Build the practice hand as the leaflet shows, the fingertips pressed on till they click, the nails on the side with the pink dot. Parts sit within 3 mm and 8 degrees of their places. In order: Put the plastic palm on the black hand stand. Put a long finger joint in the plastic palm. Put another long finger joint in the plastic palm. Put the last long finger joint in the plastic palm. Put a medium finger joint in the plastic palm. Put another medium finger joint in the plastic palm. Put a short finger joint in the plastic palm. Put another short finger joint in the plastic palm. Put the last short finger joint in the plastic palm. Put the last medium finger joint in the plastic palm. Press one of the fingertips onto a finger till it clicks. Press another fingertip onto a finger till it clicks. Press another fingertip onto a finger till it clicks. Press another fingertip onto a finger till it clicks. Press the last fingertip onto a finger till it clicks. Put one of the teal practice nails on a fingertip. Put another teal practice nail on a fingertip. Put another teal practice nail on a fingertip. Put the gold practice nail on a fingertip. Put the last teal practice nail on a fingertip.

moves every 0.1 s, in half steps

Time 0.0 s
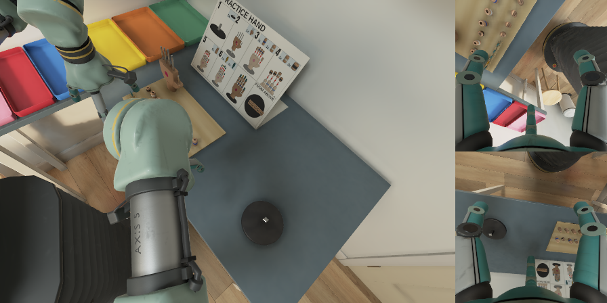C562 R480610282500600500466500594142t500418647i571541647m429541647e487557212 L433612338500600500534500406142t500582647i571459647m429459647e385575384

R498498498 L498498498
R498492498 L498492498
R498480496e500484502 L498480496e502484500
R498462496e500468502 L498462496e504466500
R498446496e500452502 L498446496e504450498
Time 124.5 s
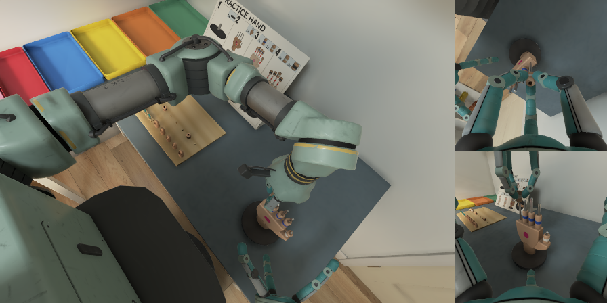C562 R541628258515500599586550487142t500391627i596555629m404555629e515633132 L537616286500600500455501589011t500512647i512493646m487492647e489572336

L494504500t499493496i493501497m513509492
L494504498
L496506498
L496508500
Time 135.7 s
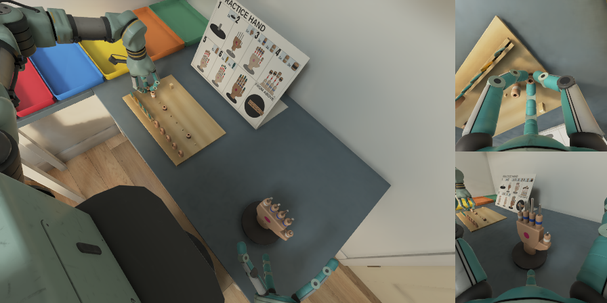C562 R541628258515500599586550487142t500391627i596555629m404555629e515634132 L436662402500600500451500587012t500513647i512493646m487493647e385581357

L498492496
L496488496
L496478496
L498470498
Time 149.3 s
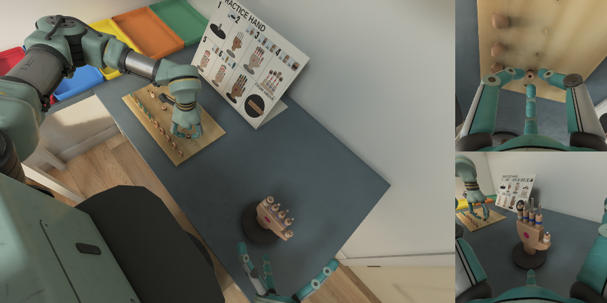C562 R541628258515500599586550487142t500391627i596555629m404555629e515633132 L480659352500600500501500600026t500522647i518489646m482490647e411589362

L498516496
L498510496502500500500
L498506498
hold
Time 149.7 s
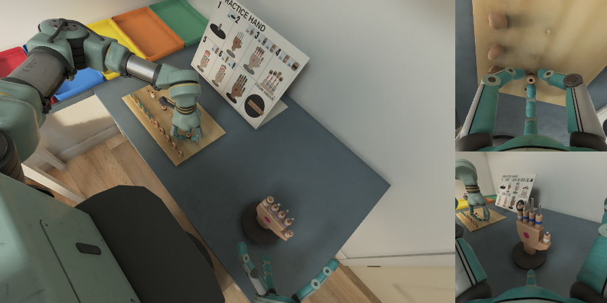C562 R541628258515500599586550487142t500391627i596555629m404555629e515633132 L479662351500600500501500600026t500522647i518489646m482490647e411590362

hold
hold
Lt500495500i497502500m504502500
Li496502500m505503500
Lt500495500i496502500m505503500
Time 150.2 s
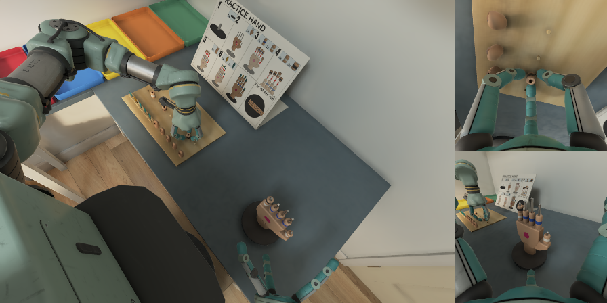C562 R541628258515500599586550487142t500391627i596555629m404555629e515633132 L479662351500600500501500600021t500518647i517490646m484491647e411590362

Lt500495500i496502500m505503499
Lt500495500i496503500m505503499
Lt500495500i496503500m505503500
Lt500498499i499501499m502501499
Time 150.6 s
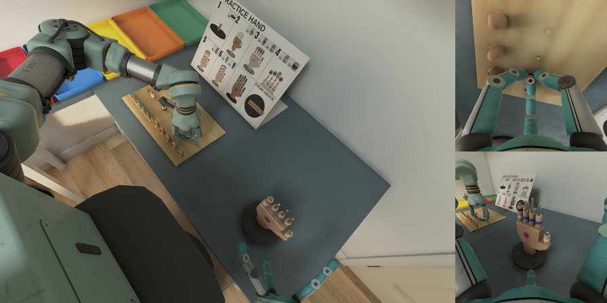C562 R541628258515500599586550487142t500391627i596555629m404555629e515633132 L479662351500600500501500600013t500514647i513492647m488493647e411590362

Lt500495497i494504496m507504496
Lt500491495i489506493m512507492
Lt500488494i486508492m514508491
hold
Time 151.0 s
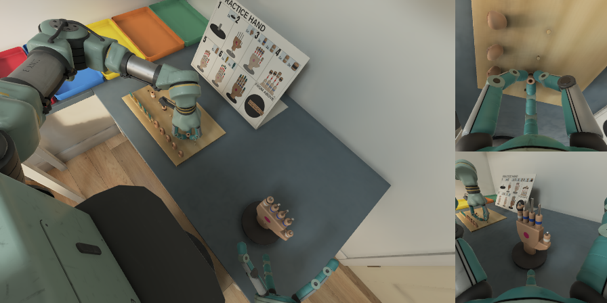C562 R541628258515500599586550487142t500391627i596555629m404555629e515633132 L479662351500600500501500600011t500513647i513493646m489494646e411590362

Li487507493
Lt500490495
L498494498
L498488498
L498478498
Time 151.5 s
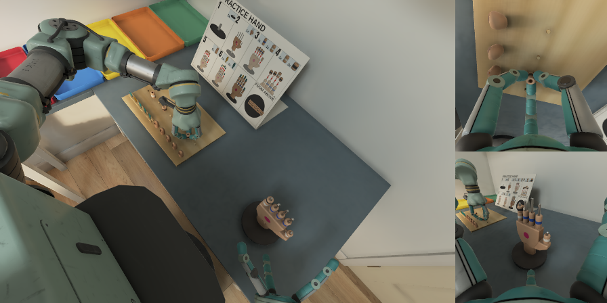C562 R541628258515500599586550487142t500391627i596555629m404555629e515633132 L479661351500600500501500600011t500513646i512493646m489494646e411590362

L500468498
L502458496
L504448496
L502438498
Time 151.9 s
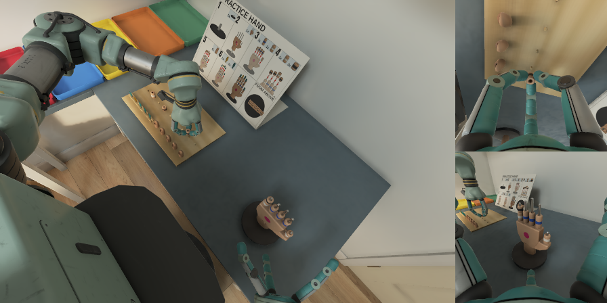C562 R541628258515500599586550487142t500391627i596555629m404555629e515633132 L480653351500600500501500600011t500513646i512493646m489494646e411587363

L502430498
L505422490
L513418479
L528416466
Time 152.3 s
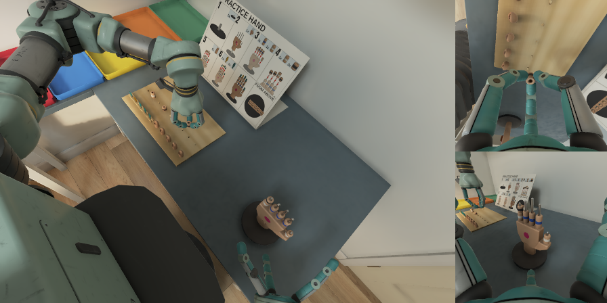C562 R541628258515500599586550487142t500391627i596555629m404555629e515633132 L482639349500600500501500600011t500513646i512493646m489494646e412580364

L543420455
L554428439500502502500
L560438428
L565448422
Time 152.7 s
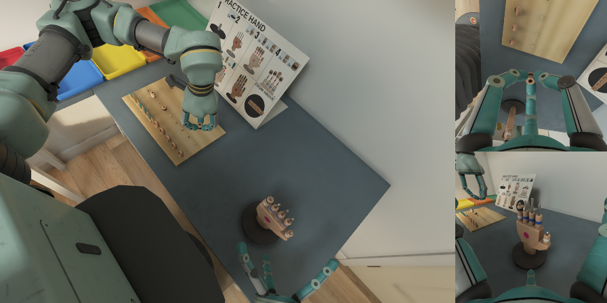C562 R541628258515500599586550487142t500391627i596555629m404555629e515633132 L492627338499600500502500600011t500513646i512493646m489494646e426575365

L567452420
L565452420
L565452420500502500500
L565454422
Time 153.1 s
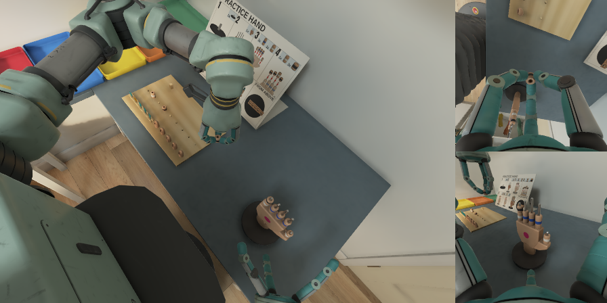C562 R541628258515500599586550487142t500391627i596555629m404555629e515633132 L505618323499600501502499600011t500513646i512493646m489494646e446571362

L567458424
L569462420498502498500
L569464414
L569468412
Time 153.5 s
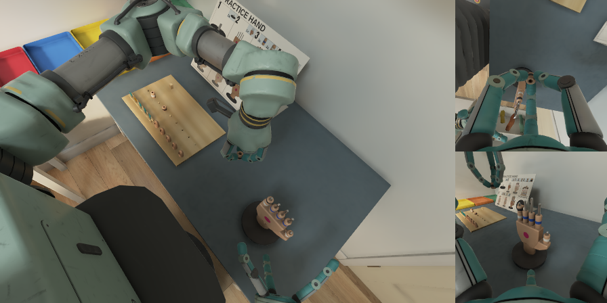C562 R541628258515500599586550487142t500391627i596555629m404555629e515633132 L518611307500600500503500600011t500513646i512493646m489494646e465566355

L569474412
L567482416
L567490418500502500500
L565496426
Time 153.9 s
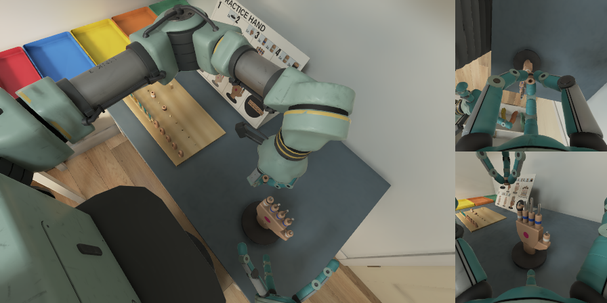C562 R541628258515500599586550487142t500391627i596555629m404555629e515633132 L532608291499600500504500600011t500513646i512493646m489494646e483563342

L560500430
L554502439
L547502445
L539502450
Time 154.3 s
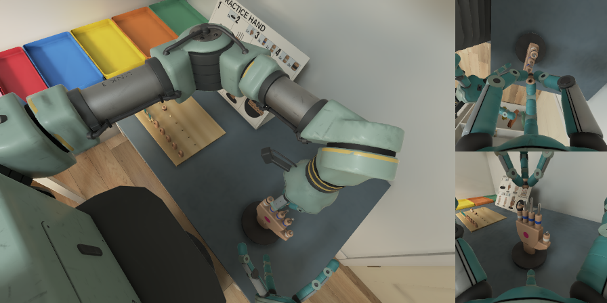C562 R541628258515500599586550487142t500391627i596555629m404555629e514633132 L543609280499600500504500600011t500513646i512493646m489494646e494562330

L533502456
L528508466
L522514473
L513520485
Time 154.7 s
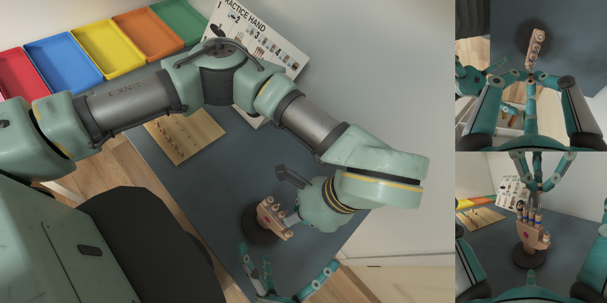C562 R541628258515500599586550487142t500391627i596555629m404555629e514633132 L548611273499600500504500600011t500513646i512493646m489494646e499563323

L502518492
L498514500
L496510502
hold
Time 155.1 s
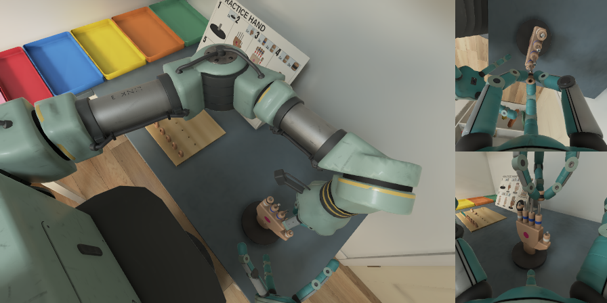C562 R541628258515500599586550487142t500391627i596555629m404555629e514633132 L549614273499600500504500600011t500513646i512493646m489494646e500565322

hold
L498498500
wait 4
Lt500489494i487506493m513506492
L496496502
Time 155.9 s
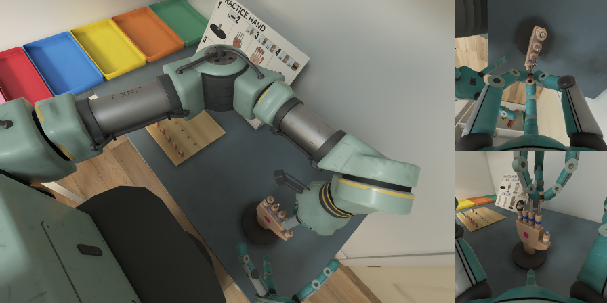C562 R541628258515500599586550487142t500391627i596555629m404555629e514633132 L549615273499600500504500600011t500513646i512493646m489494646e500566322

L494496502
hold
L496498500
hold
hold
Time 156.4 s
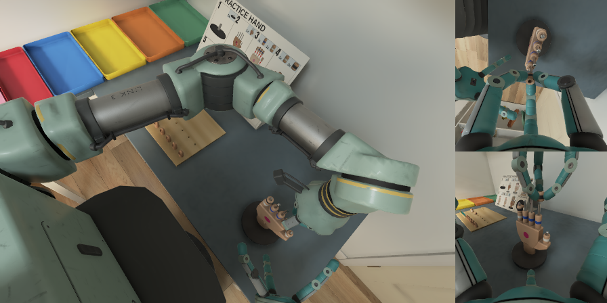C562 R541628258515500599586550487142t500391627i596555629m404555629e514633132 L548615273499600500504500600011t500512646i512492646m489493646e500566322

L498500502
L498502504
L496504504
L496504504
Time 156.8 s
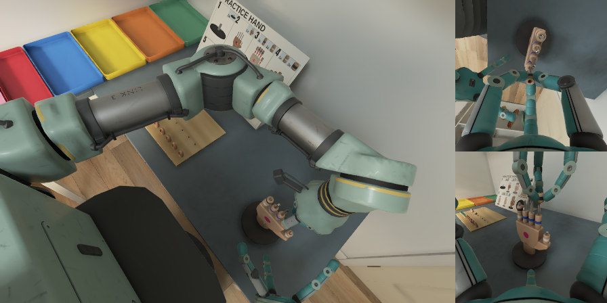C562 R541628258515500599586550487142t500391627i596555629m404555629e514633132 L548615274499600500504500600011t500512646i512492646m489493646e499566323

L496504502
L496504502
L496506502t500491496
L496506502
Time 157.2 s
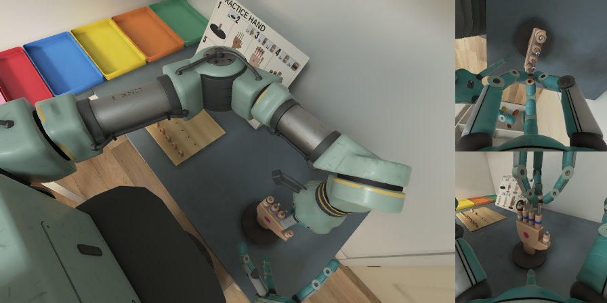C562 R541628258515500599586550487142t500391627i596555629m404555629e514633132 L548617274499600500504500600011t500512646i512492646m489493646e499567323

L496508500
L496510500
L496510500
L496510502
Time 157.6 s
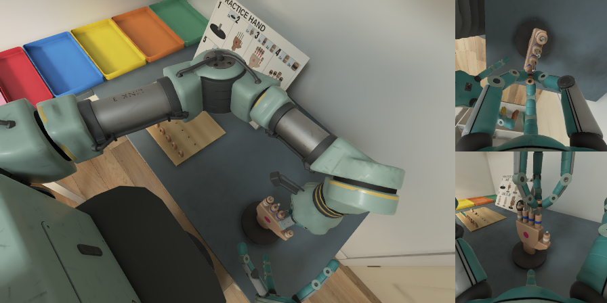C562 R541628258515500599586550487142t500391627i596555629m404555629e514633132 L548619274499600500504500600011t500512646i512492646m489493646e499569323

L496510502
L496512502
L496508502
hold
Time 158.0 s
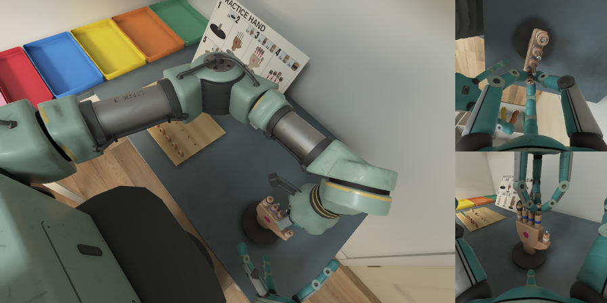C562 R541628258515500599586550487142t500391627i596555629m404555629e514633132 L548621274499600500504500600011t500512646i512492646m489493646e499570323

hold
L498498500
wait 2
Lt500495498i493504497m507504497
Lt500499500i499500500m501500500
Lt500501500i501499500m499499500
Lt500503500i502499500m498499500
Lt500504499i503498499m497498499
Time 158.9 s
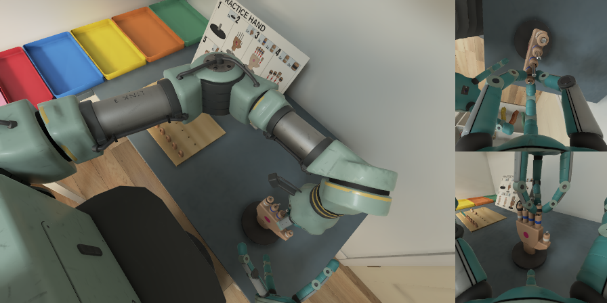C562 R541628258515500599586550487142t500391627i596555629m404555629e514633132 L548622274499600500504500600015t500514647i514491646m487492647e499571323

Li503499499
hold
Lt500502500i501500500
Lt500502501i501500501m499500501
Lt500502501m499500501
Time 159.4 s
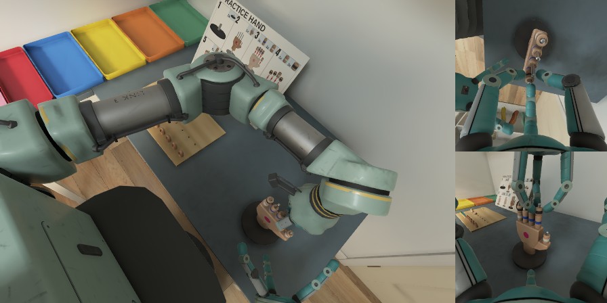C562 R541628258515500599586550487142t500391627i596555629m404555629e514633132 L548622274499600500504500600023t500520647i517490646m483490647e499571323

hold
Lt500501500m499500500
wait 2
L496492500t500502500i502499500m498499500
L498486498
L496472498
L496460500e502480496
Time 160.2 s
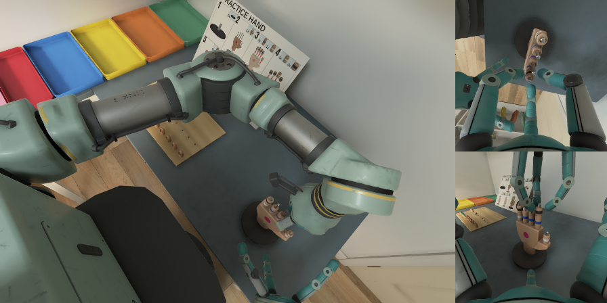C562 R541628258515500599586550487142t500391627i596555629m404555629e514633132 L548619274499600500504500600027t500522647i518489646m481489647e499569323

L494442502
L490434507
L472444528500498500500
L451468553500494500500
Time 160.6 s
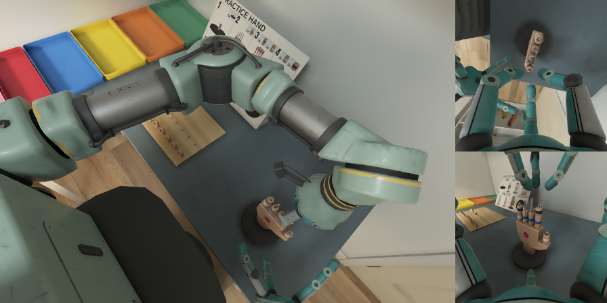C562 R541628258515500599586550487142t500391627i596555629m404555629e514634132 L546609276500600500504500600027t500522647i519489647m481489647e498562325

L431490574500490500500
L421502583500486500500
L421510587500486500500
L424516590500486500500
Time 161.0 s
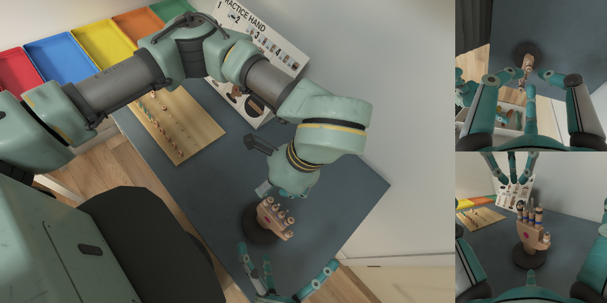C562 R541628258515500599586550487142t500391627i596555629m404555629e514634132 L533609291500600500496500600027t500522647i519489647m481489647e485563340

L425520588500488500500e416528571
L423522585500488500500
L421524585500486502500
L421522587500486502500
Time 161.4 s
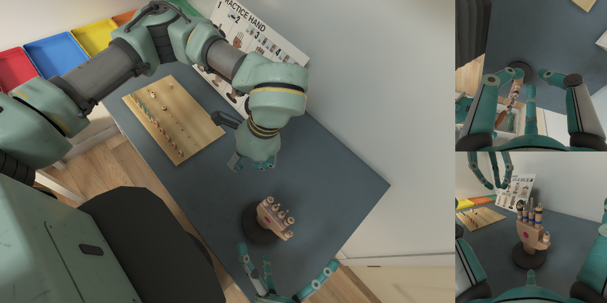C562 R541628258515500599586550487142t500391627i596555629m404555629e514634132 L519613307500600500488500599027t500522647i519489647m481489647e468569353

L419524587500486502500
L419524583500488500500
L421524583500488500500
L421522583500486500500
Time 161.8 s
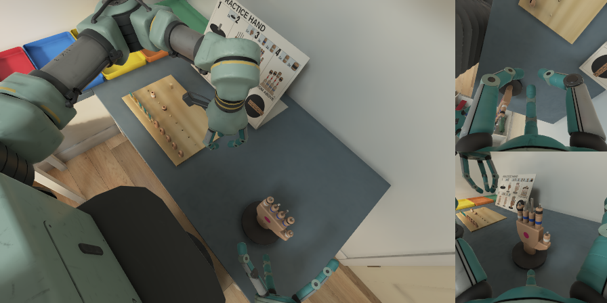C562 R541628258515500599586550487142t500391627i596555629m404555629e514634132 L504618323500600500479501598027t500522647i519489647m481489647e447572362

L421524585500486500500
L423524587500486500500
L425526588500488500500
L429528586502488500500
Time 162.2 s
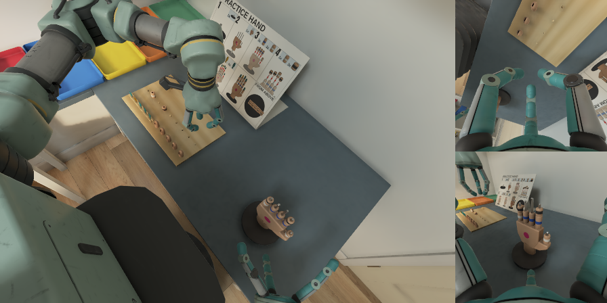C562 R541628258515500599586550487142t500391627i596555629m404555629e514634132 L490623340501600499470501596027t500522647i519489647m481489647e425574365

L431528586502486500500
L429528584502486502500
L427528584500486500500
L427528584500486500500
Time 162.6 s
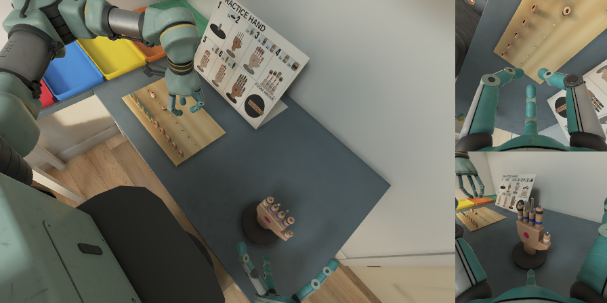C562 R541628258515500599586550487142t500391627i596555629m404555629e514634132 L477629356500600499462501593027t500522647i519489647m481489647e407575364

L427528584500486500500
L429530582502488500500
L435540574502488500500
L444552563502488500500
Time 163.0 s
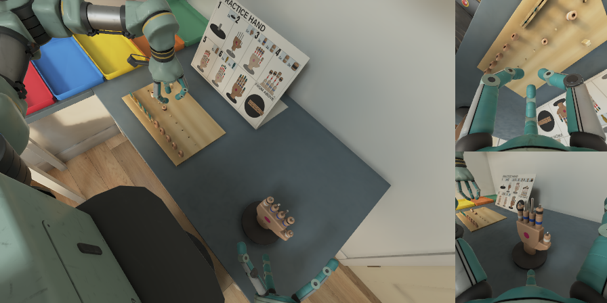C562 R541628258515500599586550487142t500391627i596555629m404555629e514634132 L463636372501600499455501589027t500522647i519489647m481489647e394576361

L455562547
L466566534
L479560521
L485552515
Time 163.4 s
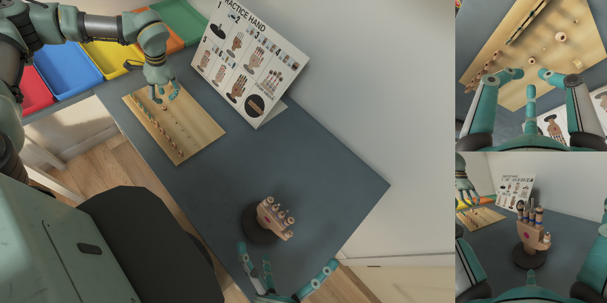C562 R541628258515500599586550487142t500391627i596555629m404555629e514634132 L456648380500600499452501588027t500522647i519489647m481489647e390580359

L492544508
L496536502
L498526500
L500516500
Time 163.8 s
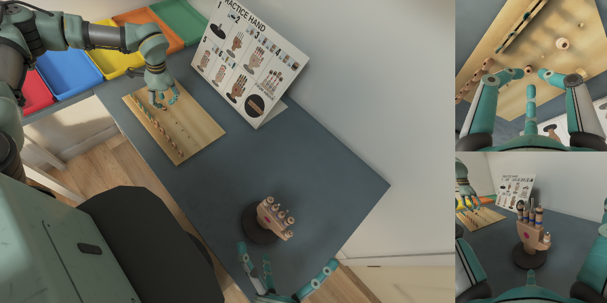C562 R541628258515500599586550487142t500391627i596555629m404555629e514634132 L455656381500600500452501587027t500522647i519489647m481489647e390582359

hold
L500500498
hold
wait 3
L502496496
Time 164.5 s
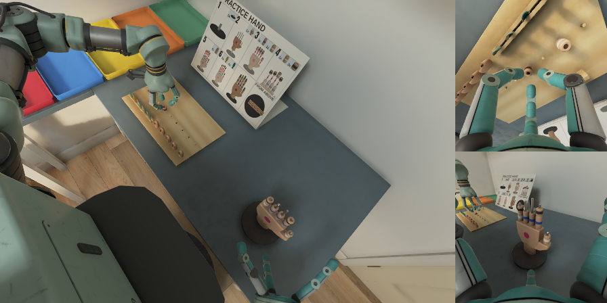C562 R541628258515500599586550487142t500391627i596555629m404555629e514634132 L455657381500600500452500587027t500522647i519489647m481489647e390583359

hold
L502496496
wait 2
L500500496
L498504496
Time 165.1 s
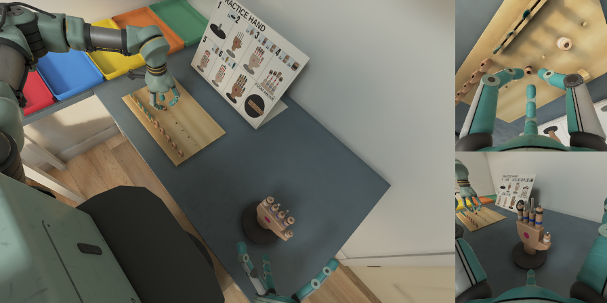C562 R541628258515500599586550487142t500391627i596555629m404555629e514634132 L455657381500600500452500587027t500522647i519489647m481489647e390583359

L498510496
L496512496500498500500
L496516494
L496516494
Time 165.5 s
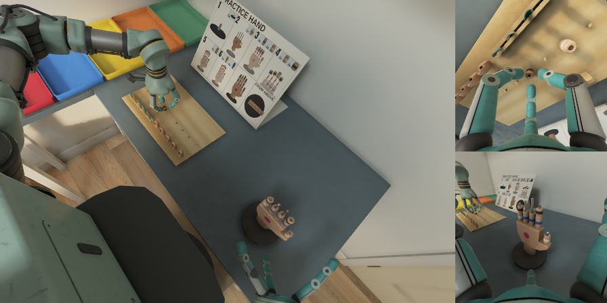C562 R541628258515500599586550487142t500391627i596555629m404555629e514634132 L455660380500600500451501587027t500522647i519489647m481489647e390584359

L496514494
L494510496
L496508496
L498504496
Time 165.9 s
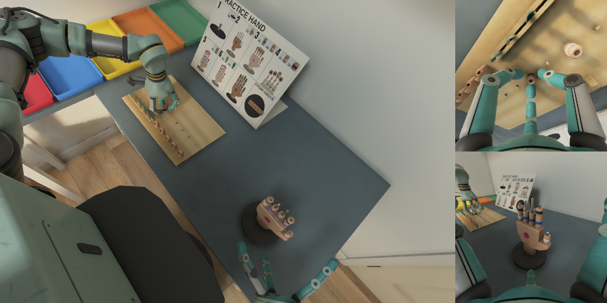C562 R541628258515500599586550487142t500391627i596555629m404555629e514634132 L454663380500600500451501587027t500522647i519489647m481489647e390585358

hold
hold
hold
Lt500495500i496503500m504502500
hold
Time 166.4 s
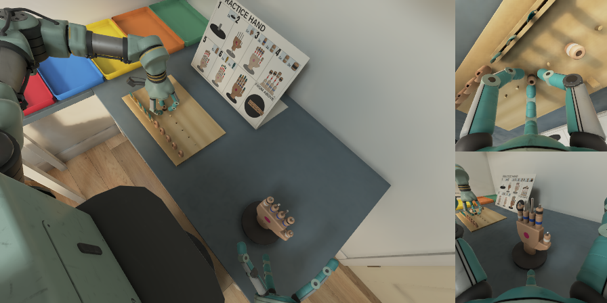C562 R541628258515500599586550487142t500391627i596555629m404555629e514634132 L454663380500600500451501587024t500520647i518490647m482490647e390585358

Lt500495500m504502500
Lt500495500i496503500m505503500
Lt500495500i496502500m505503500
Lt500495500i496502500
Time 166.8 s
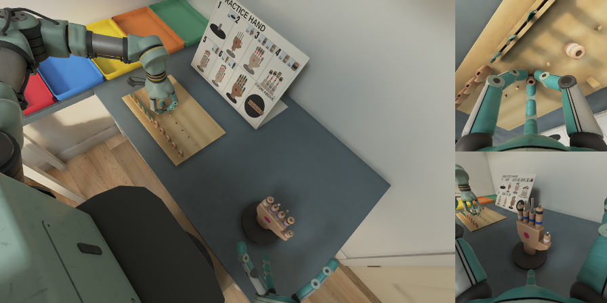C562 R541628258515500599586550487142t500391627i596555629m404555629e514634132 L454663380500600500451501587014t500515647i513493647m487492647e390585358

Lt500500499i495502500m500500499
Lt500496498i496502498m505503497
Lt500492496i491505495m510506494
Lt500491496i491506494m512507494
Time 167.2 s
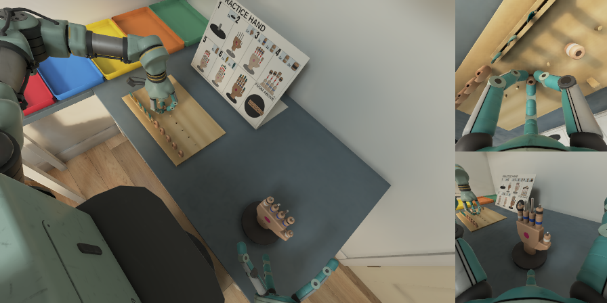C562 R541628258515500599586550487142t500391627i596555629m404555629e514634132 L454663380500600500451501587012t500514647i512493647m487493646e390585358

hold
hold
L500494498m510506495
L500488498
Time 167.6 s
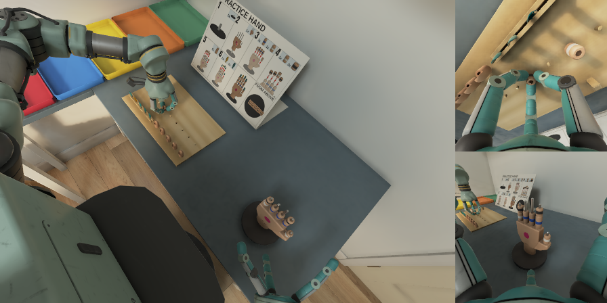C562 R541628258515500599586550487142t500391627i596555629m404555629e514634132 L454663380500600500451501587011t500514647i512493647m488493646e390585358

L498478498
L498468498
L500458498
L502448496
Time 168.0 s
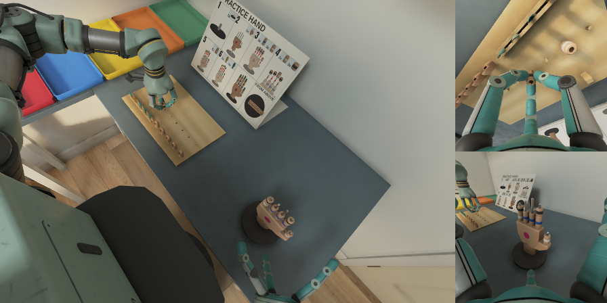C562 R541628258515500599586550487142t500391627i596555629m404555629e514634132 L455657380501600500451501587011t500514647i512493647m488493646e389583358

L504438498
L508432494
L513422485
L520416471
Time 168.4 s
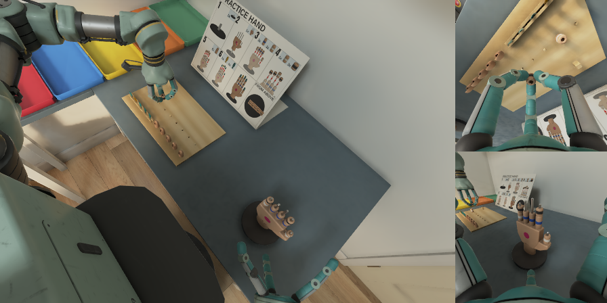C562 R541628258515500599586550487142t500391627i596555629m404555629e514634132 L456644378501600500451500587011t500514647i512493647m488493646e389579359

L533416454
L548424439t500491496i490506494
L560438428t500490495i489507493m511507494e553486517
Re502494500 L567454420t500492496i491506494m509506495e563490520
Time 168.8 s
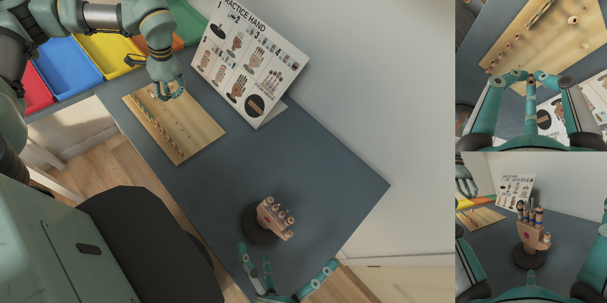C562 R541628258515500599586550487142t500391627i596555629m404555629e514634132 L466631367500600500451500587011t500513646i512494646m488493646e394576361

L569462414
L570470410i491505495
L569468412500500500500
L569472414
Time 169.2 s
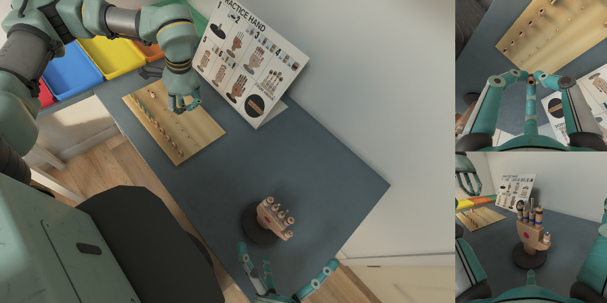C562 R541628258515500599586550487142t500391627i596555629m404555629e515634132 L479625351500600500451500587011t500513646i512493646m488493646e409575364

L567470414
L569464414
L571462414
L573466414500500500500
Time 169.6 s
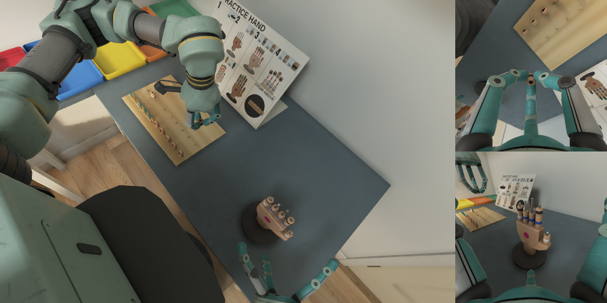C562 R541628258515500599586550487142t500391627i596555629m404555629e514634132 L493619335500600500451500587011t500513646i512493646m488493646e428574365

L573468418
L575468420
L575468416
L574470410
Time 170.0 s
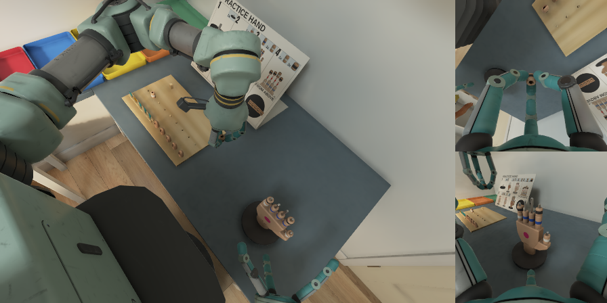C562 R541628258515500599586550487142t500391627i596555629m404555629e514634132 L507614320500600500451500587011t500513646i512493646m488493646e450572361

L572474410
L571476412
L567482418
L565486422
